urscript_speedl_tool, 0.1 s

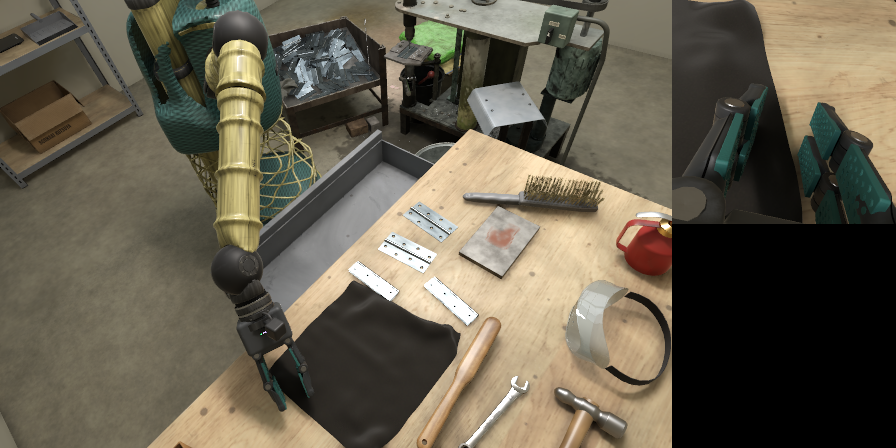R -172 738 240, 32 68 -67, -90 0 -43, 39. Camera 1673, -10 77 63, 99 13 0

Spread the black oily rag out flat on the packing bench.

speedl(in_tool([-0.016, 0.000, 0.018, 0.00, 0.00, 0.00]), a=5)
rq_move(167)
